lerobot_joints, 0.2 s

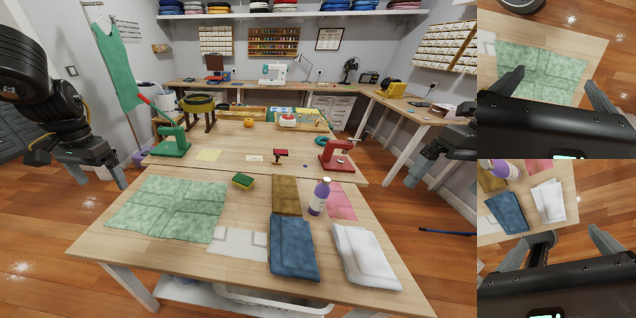R joints 150 40 -130 106 -84 42 142, 453 -360 330, 0 0 -100, 0 -100 0, 110. L joints -13 138 18 122 -61 37 145, 394 420 272, 0 0 -100, 0 100 0, 110. Torso joints 655. Base. Camera 138 14 568, 81 14 -57, 17 -99 0
{"right_j1.pos": 150.2, "right_j2.pos": 40.2, "right_j3.pos": -130.0, "right_j4.pos": 106.2, "right_j5.pos": -83.8, "right_j6.pos": 41.9, "right_j7.pos": 142.3, "right_grip.pos": 100, "left_j1.pos": -12.9, "left_j2.pos": 137.5, "left_j3.pos": 18.4, "left_j4.pos": 122.0, "left_j5.pos": -61.2, "left_j6.pos": 37.4, "left_j7.pos": 145.5, "left_grip.pos": 100, "t1.pos": 655.0, "forward.pos": 0.0, "left.pos": 0.0, "turn_left.pos": 0.0}

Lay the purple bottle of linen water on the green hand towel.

{"right_j1.pos": 150.1, "right_j2.pos": 40.0, "right_j3.pos": -129.9, "right_j4.pos": 106.0, "right_j5.pos": -83.8, "right_j6.pos": 41.9, "right_j7.pos": 142.3, "right_grip.pos": 100, "left_j1.pos": -12.9, "left_j2.pos": 137.4, "left_j3.pos": 18.4, "left_j4.pos": 121.9, "left_j5.pos": -61.1, "left_j6.pos": 37.4, "left_j7.pos": 145.4, "left_grip.pos": 100, "t1.pos": 655.0, "forward.pos": 5.6, "left.pos": -0.1, "turn_left.pos": -2.1}
